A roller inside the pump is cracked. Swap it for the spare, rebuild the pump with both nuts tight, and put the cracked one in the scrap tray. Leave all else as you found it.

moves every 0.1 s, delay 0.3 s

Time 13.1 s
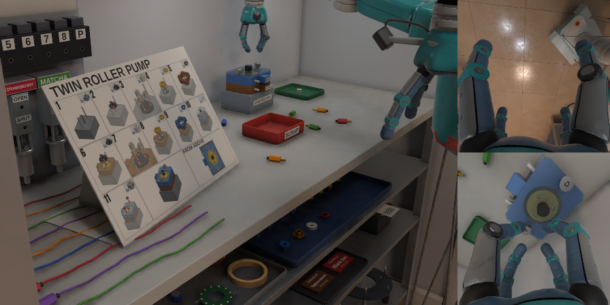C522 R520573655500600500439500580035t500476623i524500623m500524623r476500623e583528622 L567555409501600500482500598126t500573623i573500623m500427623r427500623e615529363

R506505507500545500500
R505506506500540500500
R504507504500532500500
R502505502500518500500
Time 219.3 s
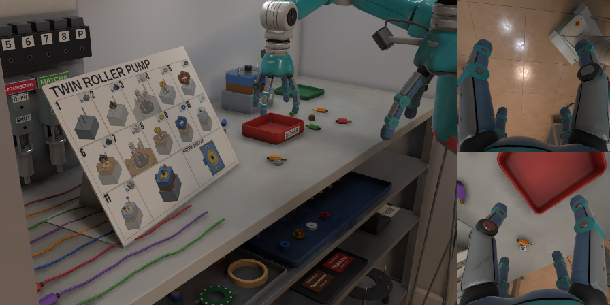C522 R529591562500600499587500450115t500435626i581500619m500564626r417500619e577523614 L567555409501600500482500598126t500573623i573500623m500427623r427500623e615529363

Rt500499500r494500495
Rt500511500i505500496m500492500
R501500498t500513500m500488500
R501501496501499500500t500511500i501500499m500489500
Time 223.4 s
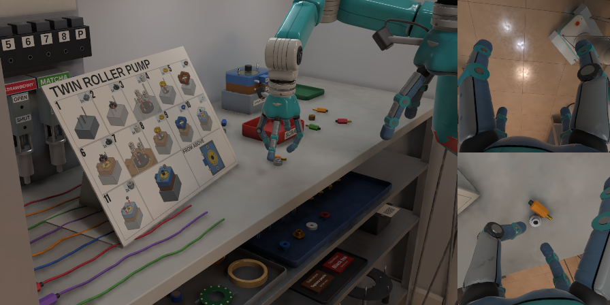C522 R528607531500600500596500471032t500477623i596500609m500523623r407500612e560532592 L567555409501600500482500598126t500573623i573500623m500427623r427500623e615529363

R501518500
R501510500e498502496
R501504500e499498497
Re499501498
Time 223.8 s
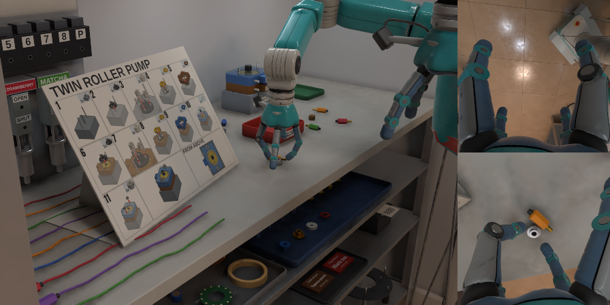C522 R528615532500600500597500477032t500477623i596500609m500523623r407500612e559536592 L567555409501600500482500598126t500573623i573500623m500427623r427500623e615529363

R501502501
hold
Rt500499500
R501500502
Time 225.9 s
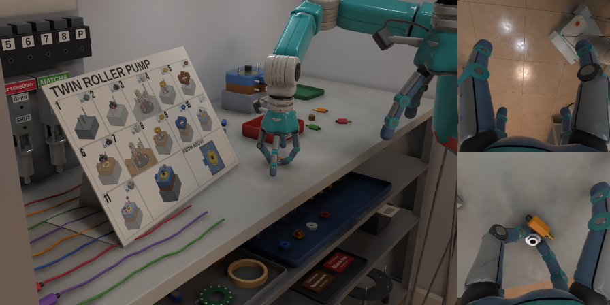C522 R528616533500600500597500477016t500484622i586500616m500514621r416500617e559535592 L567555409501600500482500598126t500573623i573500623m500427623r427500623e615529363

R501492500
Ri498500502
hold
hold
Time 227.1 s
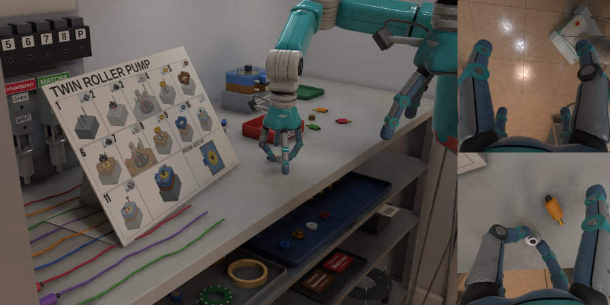C522 R529612525500600500599500513016t500484622i583500618m500514621r417500618e557535587 L567555409501600500482500598126t500573623i573500623m500427623r427500623e615529363

R505498478505473505500e495496476
R505499478510474510500
R504499479513476513500
R505499481514479513500
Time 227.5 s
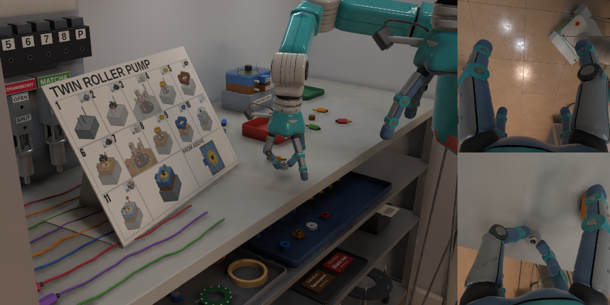C522 R531612515497600503586502551016t500484622i583500618m500514621r417500618e555535578 L567555409501600500482501598126t500573623i573500623m500427623r427500623e615529363

R505499484514482512500
R504499486514485512500
R503499492513492512500
R503500497511497514500
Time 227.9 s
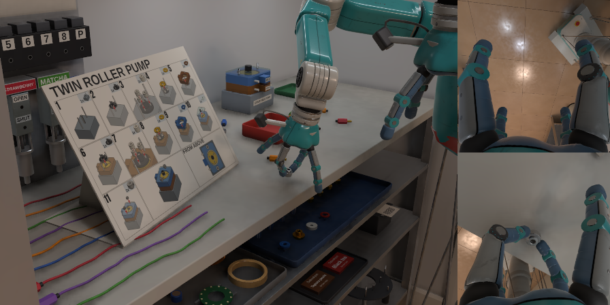C522 R532612507475595519565502576016t500484622i583500618m500514621r417500618e554532562 L567555409501600500482501598126t500573623i573500623m500427623r427500623e615529363

R503500499510499515500
R503500499511500515500
R502501499511501515500
R502501499510500515500
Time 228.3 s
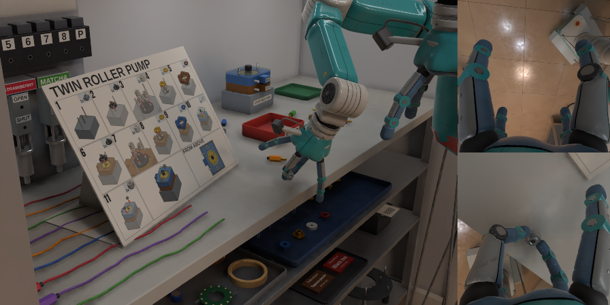C522 R532613505455583532558500581016t500484622i583500618m500514621r417500618e555531550 L567555409501600500482501598126t500573623i573500623m500427623r427500623e615529363

R502501499510500514500
R502502499511500514500
R502503499511500515500
R502503500510500515500
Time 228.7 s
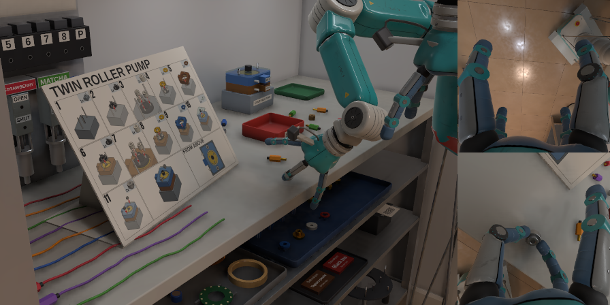C522 R532613505439565544559500581016t500484622i583500618m500514621r417500618e558534538 L567555409501600500482501598126t500573623i573500623m500427623r427500623e615529363

R502503500510500515500
R502503499510500515500
R502504499511500514500
R501504500510500513500
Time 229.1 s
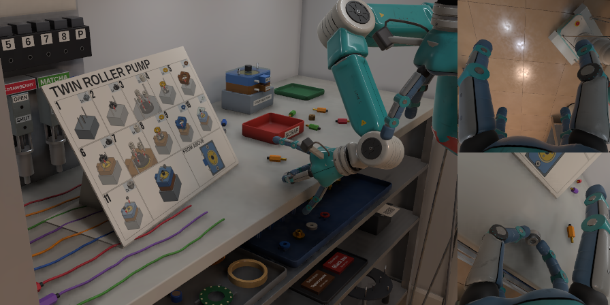C522 R532614505427542553559500581016t500484622i583500618m500514621r417500618e562540526 L567555409501600500482501598126t500573623i573500623m500427623r427500623e615529363

R501503500506500509500e505519493
R502503500
R501502500
hold
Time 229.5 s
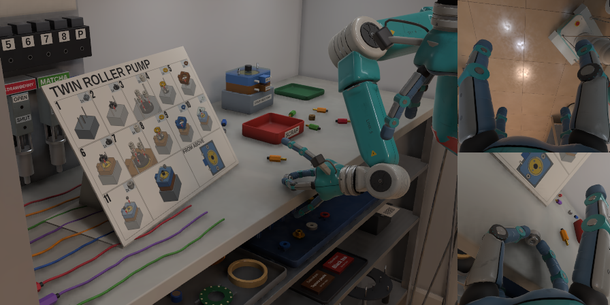C522 R532616505421521558559500581016t500484622i583500618m500514621r417500618e566549519 L567555409501600500482500598126t500573623i573500623m500427623r427500623e615529363

hold
hold
Rt500501500m500498500
Rt500501500m500500501
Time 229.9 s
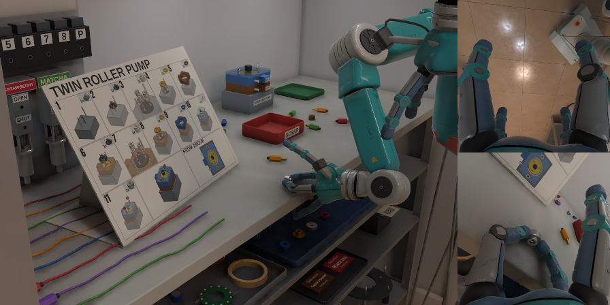C522 R532617505421520558559500581016t500484622i583500618m500514621r417500618e566550519 L567555409501600500482500598126t500573623i573500623m500427623r427500623e615529363

Rt500499500m500502500
Rt500498500
hold
hold
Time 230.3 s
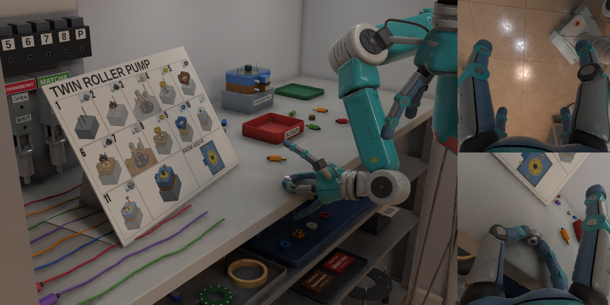C522 R532617505421520558559500581018t500484622i583500618m500515622r417500618e566550519 L567555409501600500482500598126t500573623i573500623m500427623r427500623e615529363

Rt500497500i506500496m500504501r494500496
Rt500497500i509500493m500505501r490500493
Rt500497500i509500493m500505501r490500492
Rt500498501i508500494r492500494
Rt500497501m500504501r495500496
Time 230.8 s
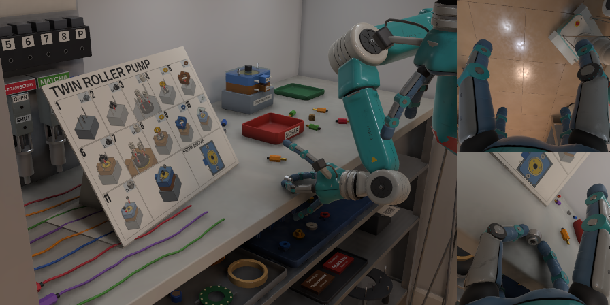C522 R532617505421521558559500581025t500480622i587500615m500518622r413500615e566550519 L567555409501600500482500598126t500573623i573500623m500427623r427500623e615529363

Ri503500497
Rt500496500m500505500r499500499
Ri501500499
Ri503500497
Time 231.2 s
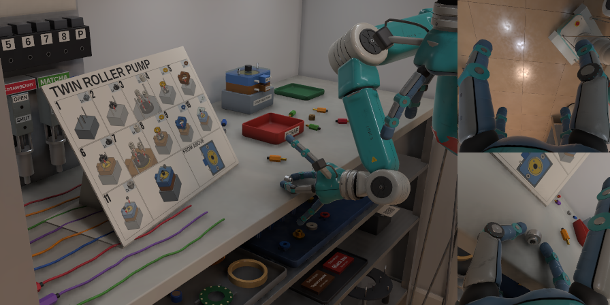C522 R532617505421521558559500581032t500477623i596500609m500523623r405500609e566550519 L567555409501600500482500598126t500573623i573500623m500427623r427500623e615529363

Ri503500497
R501498501i503500497
R501497501i502500498
R500495500498500497500
R500493500493500491500e494480509
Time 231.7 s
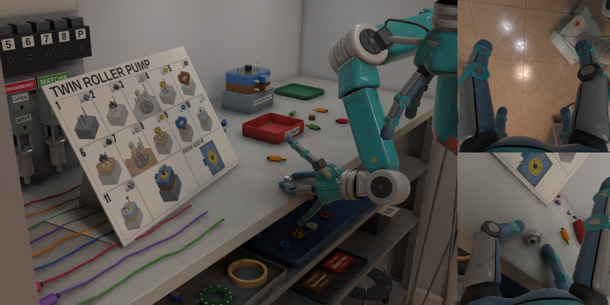C522 R532617505421521558559500581039t500474623i594500611m500526623r404500609e566550519 L567555409501600500482500598126t500573623i573500623m500427623r427500623e615529363

R500492501490500486500i502500498e492472513
R500491501490500485500e491473518 Le500500500
R500492501490500486500
R500493501489500486500i502500498
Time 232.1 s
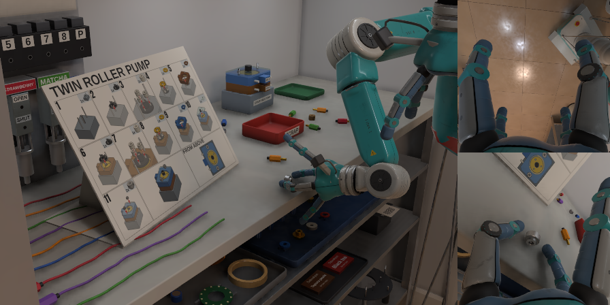C522 R532615505423531556559500581039t500474623i593500611m500526623r404500609e563543523 L567555409501600500482500598126t500573623i573500623m500427623r427500623e615529363

R500495501489500485500
R499495501490500485500i502500498
R499495501490500486500i502500498
R500496501489500486500i504500496e491498532
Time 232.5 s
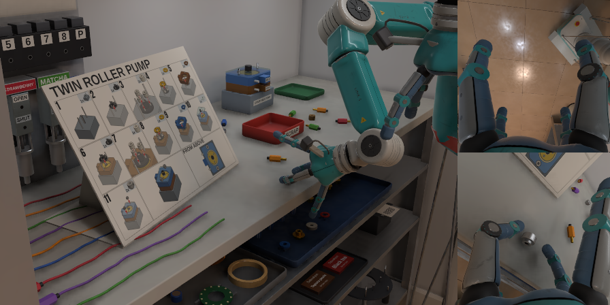C522 R532613505433556548559500581039t500474623i592500612m500526623r404500609e559535533 L567555409501600500482500598126t500573623i573500623m500427623r427500623e615529363

R499496502489500485500
R499496502490500485500
R499496501490500486500
R499497501490501486500
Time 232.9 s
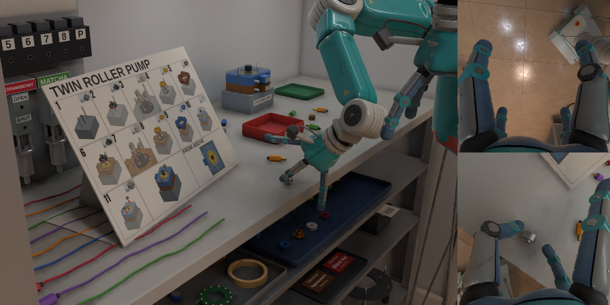C522 R532613505447576538558500581039t500474623i592500613m500526623r404500609e555532547 L567555409501600500482500598126t500573623i573500623m500427623r427500623e615529363

R499497502489501485500t500501500m500499500
R499498502489500485500t500505498i502500498m500494498r503500502
R499497501489500486500t500501500i504500496m500499500r499500500
R499497501489500486500t500504499i503500497m500495499r501500501
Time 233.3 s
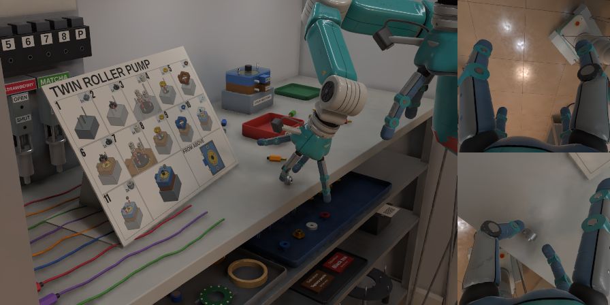C522 R532612505466591525559500581039t500474623i592500612m500526623r404500609e554533558 L567555409501600500482500598126t500573623i573500623m500427623r427500623e615529363

R499498502490500486500t500499501i505500496m500500501r498500499
R499498502490500485500t500502500i504500496m500497500r500500501
R499498501491500489500t500498501i504500496m500502501r499500499
Rt500499501i503500497m500501501
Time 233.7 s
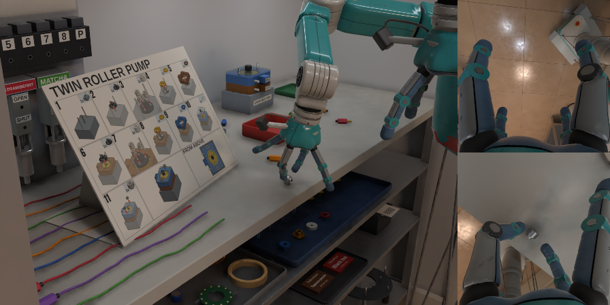C522 R532612506487599509559500581032t500477622i592500613m500523622r405500609e553536568 L567555409501600500482500598126t500573623i573500623m500427623r427500623e615529363

R501498500499500499500i502500498
Ri502500498r497500497
Rr497500497
R501502501i502500498
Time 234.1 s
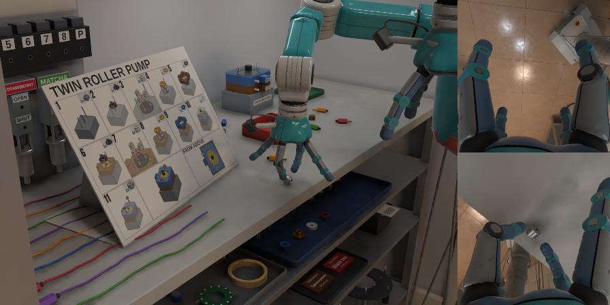C522 R531611506499600500559501581033t500476623i593500612m500523623r406500610e553538572 L567555409501600500482500598126t500573623i573500623m500427623r427500623e615529363

R501508501i504500496r498500498
R501511501
R500511500
R500507500
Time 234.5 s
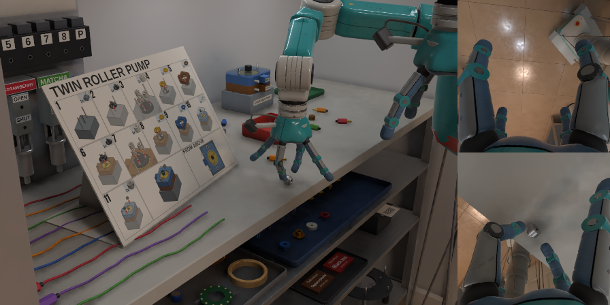C522 R531612506500600500559500581034t500476624i591500613m500524623r406500610e553540571 L567555409501600500482500598126t500573623i573500623m500427623r427500623e615529363

R501502500
Rr498500498
Rt500505500m500496500
Rt500509500m500491500
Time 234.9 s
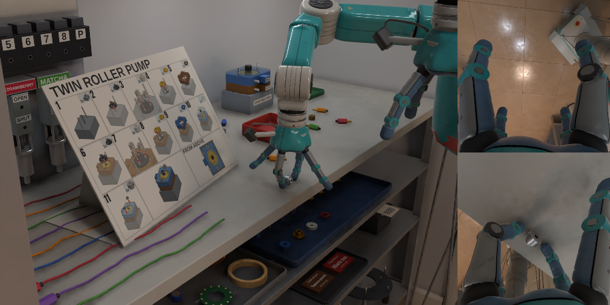C522 R531616506500600500559501581033t500476623i592500612m500523623r406500611e553542571 L567555409501600500482500598126t500573623i573500623m500427623r427500623e615529363

Rt500505498i503500497m500494498r498500498
Rt500506498i501500499m500492497r501500500
Rt500505498i499500501m500493497r502500501
Ri499500501r502500501
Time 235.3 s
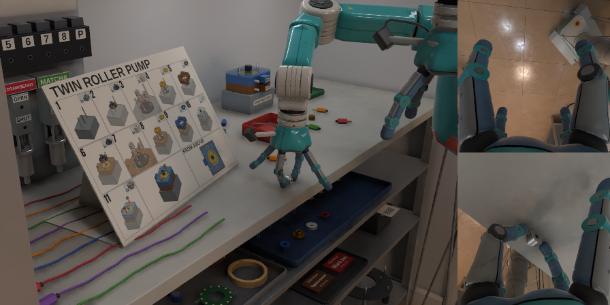C522 R531616506500600500559501581021t500483623i592500612m500518623r407500612e553542571 L567555409501600500482500598126t500573623i573500623m500427623r427500623e615529363

Ri499500501
Rr499500499
Ri499500501
hold
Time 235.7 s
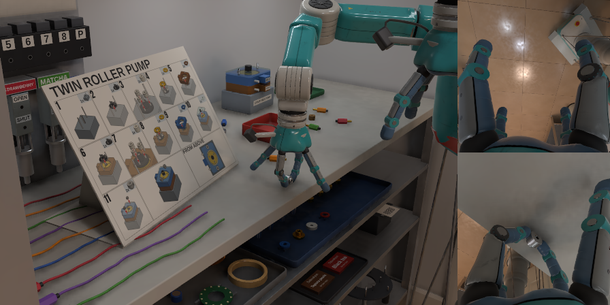C522 R531617506500600500559501581016t500485622i590500614m500515622r414500616e553542571 L567555409501600500482500598126t500573623i573500623m500427623r427500623e615529363

hold
Re500509503
Re500515504
R501497500
R501494500
R501491499504500504500
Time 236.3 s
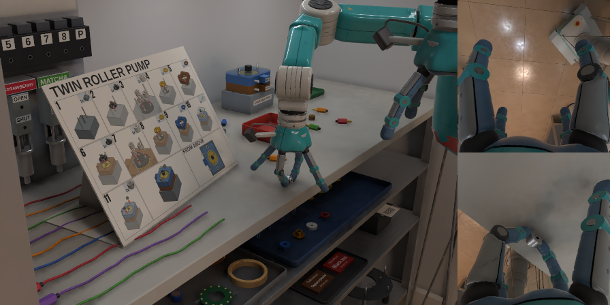C522 R531617506500600500559501581016t500485622i589500614m500515622r415500617e553545572 L567555409501600500482500598126t500573623i573500623m500427623r427500623e615529363

R501490499508500510500
R503491498510500514500
R503493499510500515500
R503496499511500515500
